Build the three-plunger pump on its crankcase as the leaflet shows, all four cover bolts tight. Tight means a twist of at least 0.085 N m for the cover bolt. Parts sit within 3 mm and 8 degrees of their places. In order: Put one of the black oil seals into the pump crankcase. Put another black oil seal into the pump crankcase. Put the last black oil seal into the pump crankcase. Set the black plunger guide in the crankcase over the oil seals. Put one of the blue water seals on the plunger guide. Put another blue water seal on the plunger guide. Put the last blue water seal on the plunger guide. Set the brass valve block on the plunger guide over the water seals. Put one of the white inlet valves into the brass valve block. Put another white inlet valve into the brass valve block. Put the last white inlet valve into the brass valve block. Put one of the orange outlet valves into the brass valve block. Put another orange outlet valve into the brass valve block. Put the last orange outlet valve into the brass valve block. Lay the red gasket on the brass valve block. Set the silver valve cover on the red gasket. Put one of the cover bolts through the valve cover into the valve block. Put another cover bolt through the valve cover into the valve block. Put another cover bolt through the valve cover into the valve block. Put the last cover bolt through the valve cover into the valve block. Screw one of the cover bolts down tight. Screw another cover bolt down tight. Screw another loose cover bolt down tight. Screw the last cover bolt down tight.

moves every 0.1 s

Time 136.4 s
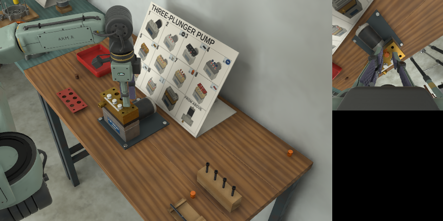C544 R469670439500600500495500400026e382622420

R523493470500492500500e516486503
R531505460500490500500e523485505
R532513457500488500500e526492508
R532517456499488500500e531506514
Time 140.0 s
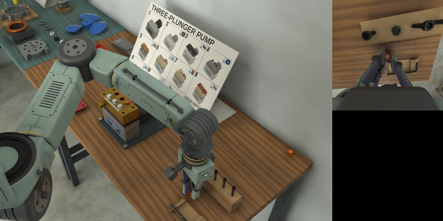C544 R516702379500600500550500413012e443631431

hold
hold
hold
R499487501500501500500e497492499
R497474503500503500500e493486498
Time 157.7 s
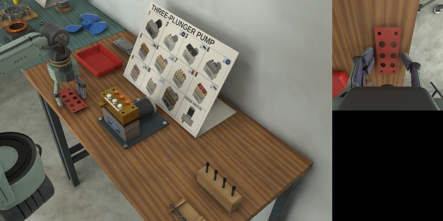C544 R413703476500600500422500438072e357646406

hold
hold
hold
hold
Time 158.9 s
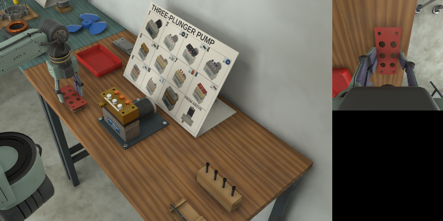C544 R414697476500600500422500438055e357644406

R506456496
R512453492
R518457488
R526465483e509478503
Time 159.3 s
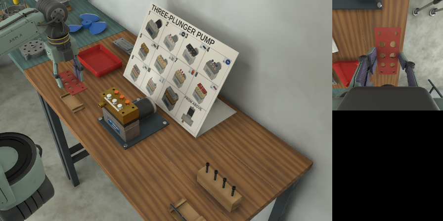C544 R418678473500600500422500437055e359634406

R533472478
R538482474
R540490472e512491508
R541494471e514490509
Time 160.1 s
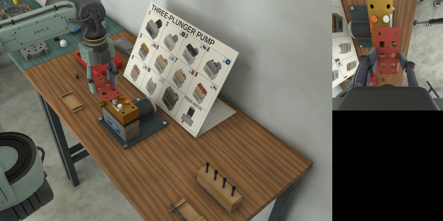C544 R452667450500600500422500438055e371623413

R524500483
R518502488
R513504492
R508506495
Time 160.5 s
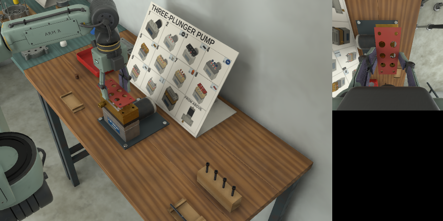C544 R460668445500600500422500437055e376622416

R503507498
R501505500
R500502500
hold
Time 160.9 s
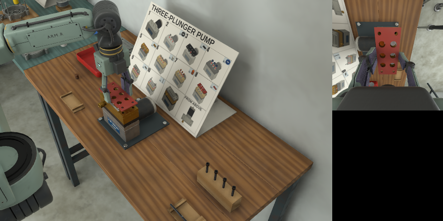C544 R461670444500600500422500438055e376623417

hold
R500502500
R500505500
R500505500500499500500
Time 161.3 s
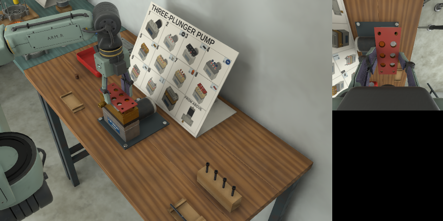C544 R461672444500600500422500437055e376624417

R500504500500498500500
R500503500500500500500
R501504500500503500500
R500505500
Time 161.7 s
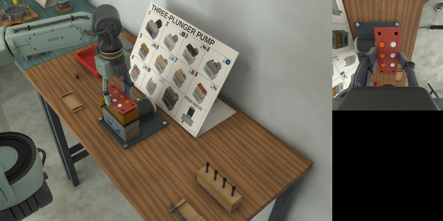C544 R461673444500600500421500438055e376625417

R500506500500499500500e499499499
R500504501
hold
R500501500
hold
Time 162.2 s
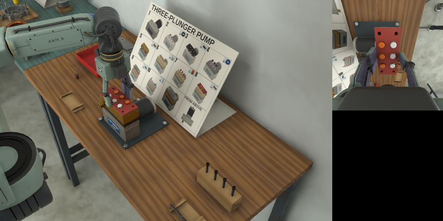C544 R461674444500600500422500437055e376625417

R500501500500500500514
hold
hold
hold
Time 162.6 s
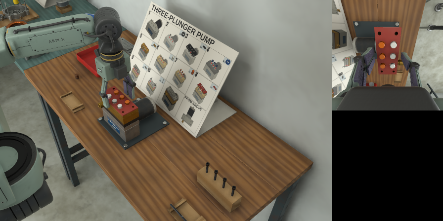C544 R461675444500600500422500437069e376625417

R500498500
R500488500
R500477500
R500475500
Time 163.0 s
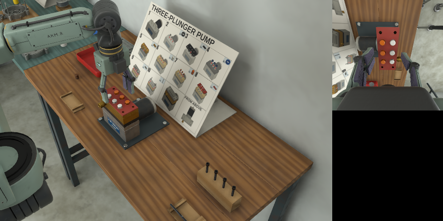C544 R461668444500600500422500437069e376623417

R501478500e503488497
R501487500
hold
hold
hold
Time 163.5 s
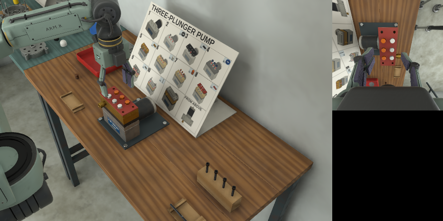C544 R461664444500600500422500437069e377620416

hold
hold
B500503500
B500507500
B501513500
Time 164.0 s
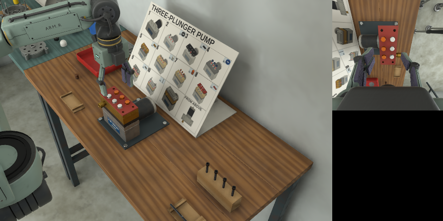C544 R460664446500600500422500437069e377620417

B501518500
B501523500
R499500500 B501527500
B501531500
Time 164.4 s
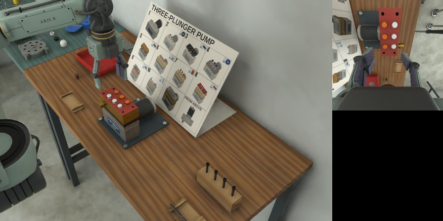C544 R455664454500600500422500437069e372620425

B501535500
B501538500
B502540500
B502540501
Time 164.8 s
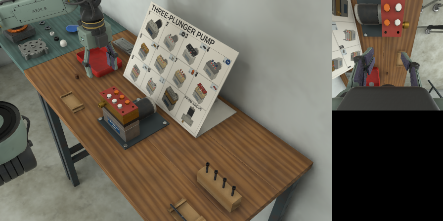C544 R446664468500600500422500437069e363620439

B502542501
B501543500
B501543500
B502541500
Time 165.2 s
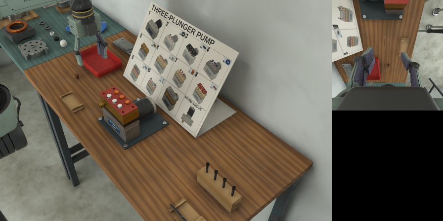C544 R435664484500600500422500437069e353620454

B502540500
B501538500
B501535500
B501532500
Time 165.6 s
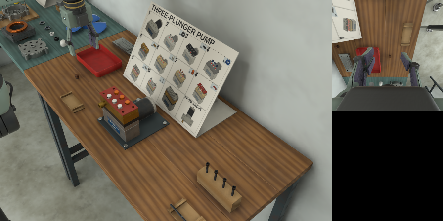C544 R427664498500600500422500437069e344620468

B501528500
B501523500
B501519500
B501514500
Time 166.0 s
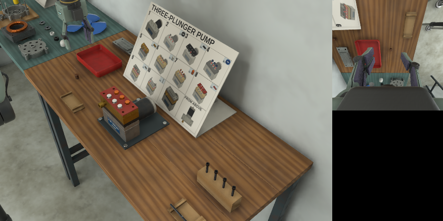C544 R422664506500600500422500437069e338620477

B500509500
hold
hold
hold
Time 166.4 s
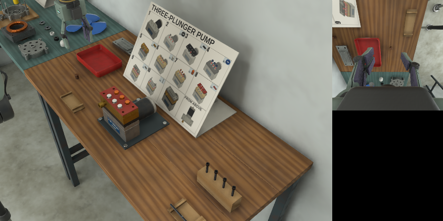C544 R421664507500600500422500437069e337620479

hold
hold
hold
R506505510500500500503
R513511521
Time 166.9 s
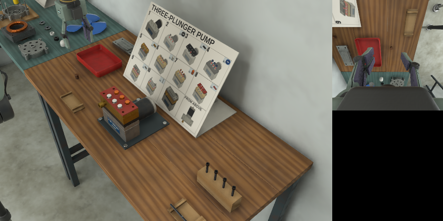C544 R422664509500600500422500437070e338620480

R519516531e524507516
R523519538500499500500e529509518
R526521542e533511519
R527522543e535512518
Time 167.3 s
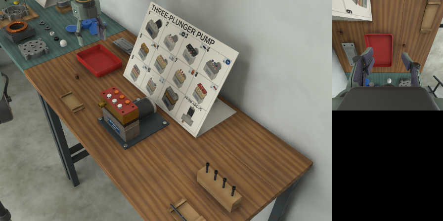C544 R431672524500600498423499436072e350625488

R527521543501499500500e537512516
R527520542e539513514
R527521542e540514512
R526522543502499499500e541515510
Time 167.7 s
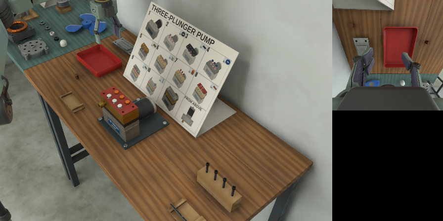C544 R442681542500600498423498436072e367630494

R525521541e543515508
R522519536e542514505
R518517529e536511502
R514515523
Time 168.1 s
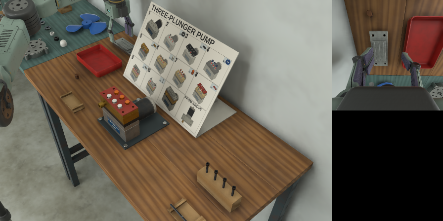C544 R452690558500600498424499435072e386637497

R509512516
R506510510
R503506505
hold
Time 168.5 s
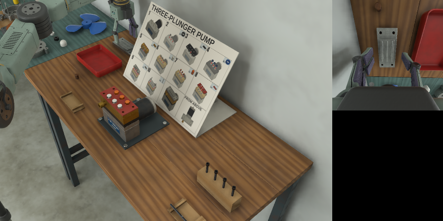C544 R454694563500600499424500435072e393639497

hold
hold
R500508501
R500516501
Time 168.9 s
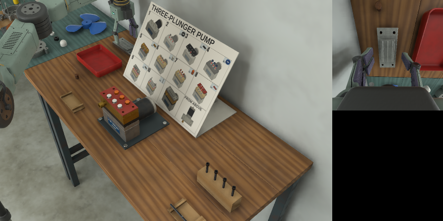C544 R454695563500600500424500435072e393640497

R500518501
R500514500
R500511500
R499509500
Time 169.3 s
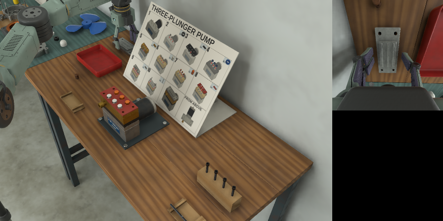C544 R454702563500600500424500435072e392644497

R500507500
R500505500
hold
hold
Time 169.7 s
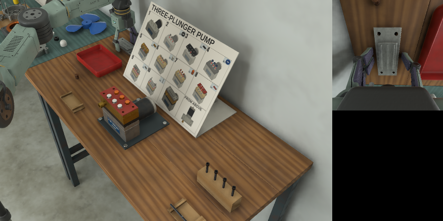C544 R454704563500600500424500435072e392645497

R500500500500499500474
hold
hold
hold
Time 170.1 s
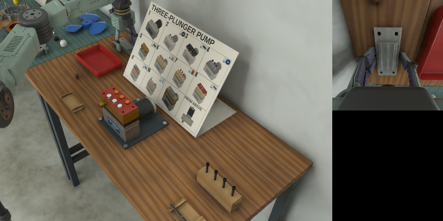C544 R454704563500600500424500434058e392645497

hold
hold
hold
hold
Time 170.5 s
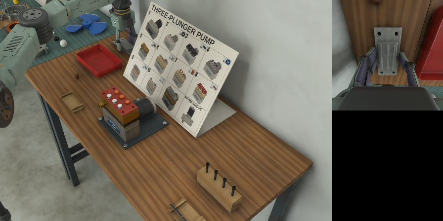C544 R454704563500600500424500434056e392645497

hold
hold
R500487500
R499472498e500483499
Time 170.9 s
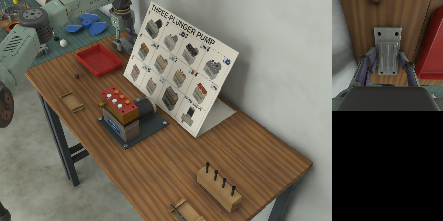C544 R454703563500600500424500434056e392644497

R496459488500501500500e487475498
R491455476e472473498
R487461465
R486471458
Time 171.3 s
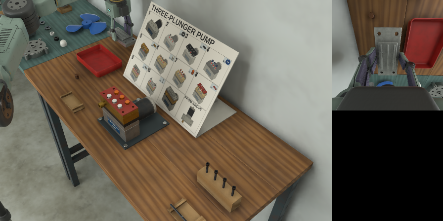C544 R451686554500600501424501435056e381634496

R485481451
R485485447e460487492
R488487446e466487491
R493487445499501500500e475488492
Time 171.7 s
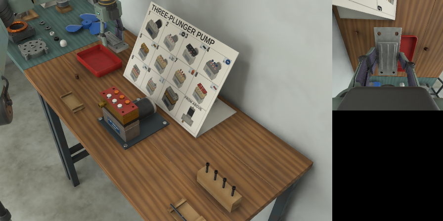C544 R445679532500600501424501435056e364628493

R498488445e482490493
R501488444e488488493
R504488445e494490495
R507489446498501500500e499490496
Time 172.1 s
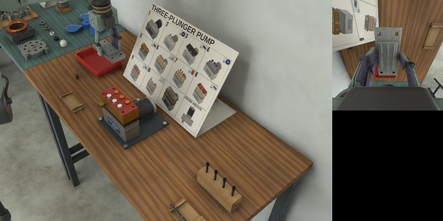C544 R446674508500600501423501436056e357623490

R510489446e504488497
R511489446e508488498
R512488446e512487498
R513488446
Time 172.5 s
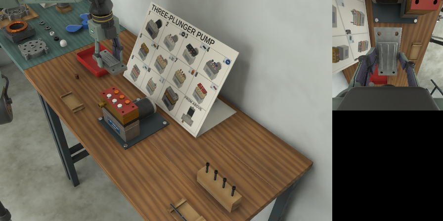C544 R450670485500600500423500436056e360617488

R514487447e523500505
R514487448499501500500
R515489447
R513491450e534500504
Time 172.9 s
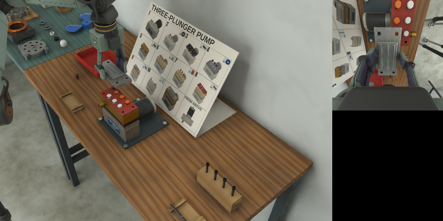C544 R456665462500600500422500437056e371615490

R511495456e532504505
R509500465e525499501
R507504475e517496499
R504507483
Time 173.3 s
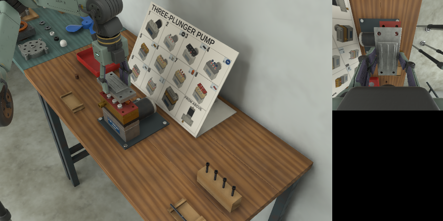C544 R460665447500600500422500437056e382615491

R502508491
R501508496
R501505499
hold
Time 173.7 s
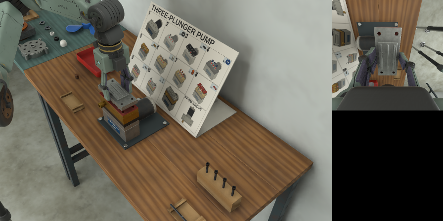C544 R461668444500600499422500437056e384616491

hold
hold
R499501500
R499504500
R500505500500499500500
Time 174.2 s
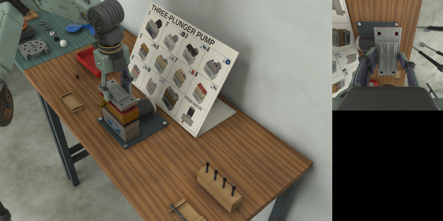C544 R461669444500600499422500437056e384616491

R500504500500498500500
R500503499500501500500
R500503499500503500500
R500503500
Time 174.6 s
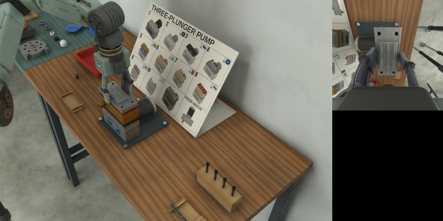C544 R461671444500600500422500438056e384617492

R500503500500499500500
R500502500
hold
hold
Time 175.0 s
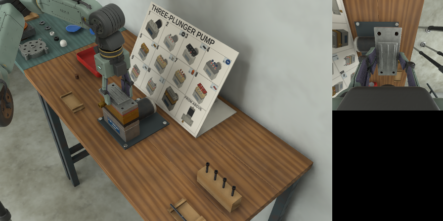C544 R461672444500600500422500437056e384618492

hold
R500500500500500500514
R500500500500500500513
hold
hold
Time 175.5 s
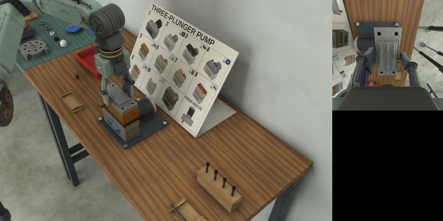C544 R461672444500600500422500437068e385618492

hold
hold
R500493500e498494497
R500480500
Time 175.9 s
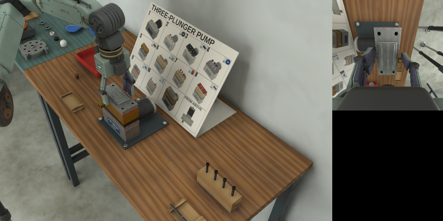C544 R461671444500600500422500437069e384617491

R507474494500500500460e513496498
R521478482500500500460e535501498
R534489472500500500460
R540499467
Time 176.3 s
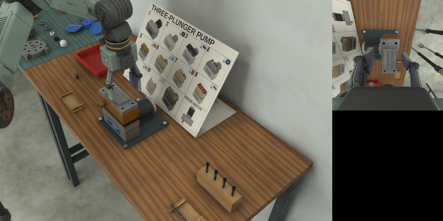C544 R469662437500600500422500437069e397615489

R541505466e558508488
R542509465
R542511465
R542510465500500499462
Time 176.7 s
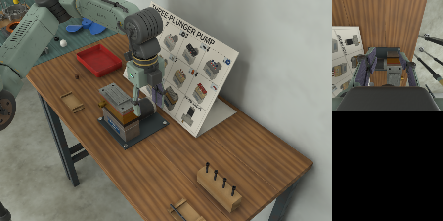C544 R487665423499600500422499437054e421617482

R541510466e544501473
R540510466e541500470
R541509466e539503469
R541509466e538504466
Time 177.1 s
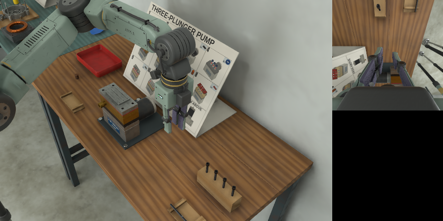C544 R505669408499600500422499437024e440618469

R540510468
R537511469500501499500
R532511473
R525510479e519506475
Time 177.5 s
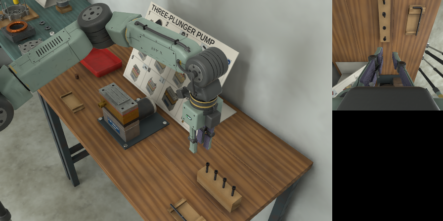C544 R521674395499600500422499438024e454622455

R518510486e512504483
R512510491
R508508495
hold
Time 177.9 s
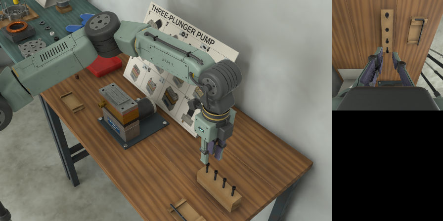C544 R527678390499600500422499438024e459624449

hold
hold
R500508500
R500516500
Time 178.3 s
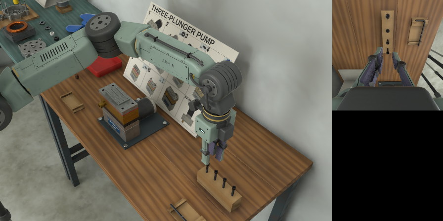C544 R527679390500600500422500438024e459625449

R500516500
R500512500
R500508500
R500506500
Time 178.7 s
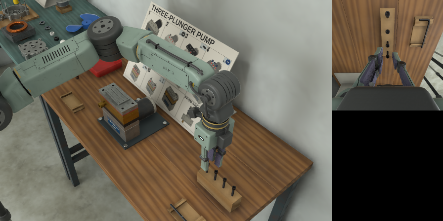C544 R527684390500600500422500438024e459628450

hold
hold
R500500500500500500483
hold
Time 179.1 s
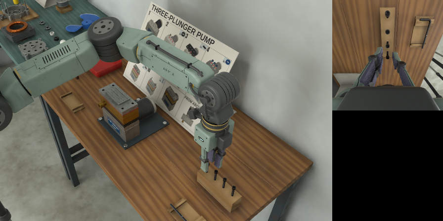C544 R527685390500600500422500438024e459628450

hold
hold
hold
hold
